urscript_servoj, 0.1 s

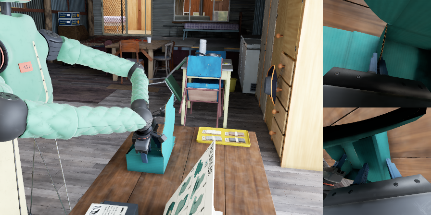R joints 82 43 -103 110 -90 52 -119, 696 -62 74, -2 42 -91, 4 -91 -42, 50. L joints 62 47 -88 119 36 -77 82, 698 158 21, 47 3 -88, 6 -100 0, 3. Torso joints 723. Base. Camera 1018 -1161 646, -22 93 -30, 97 23 1
servoj([1.4256, 0.7495, -1.7894, 1.9112, -1.5777, 0.9151, -2.0767]) # right
rq_move(138) # right
servoj([1.0807, 0.8256, -1.5445, 2.0764, 0.6204, -1.3449, 1.4239]) # left
rq_move(249) # left
set_torso([0.723])
set_base([0.000, 0.000, 0.0000])

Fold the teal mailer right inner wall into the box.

servoj([1.4878, 0.6802, -1.8606, 1.8999, -1.6429, 1.0251, -1.9709]) # right
rq_move(152) # right
servoj([1.0677, 0.8242, -1.5547, 2.0724, 0.5797, -1.3296, 1.4328]) # left
rq_move(254) # left
set_torso([0.721])
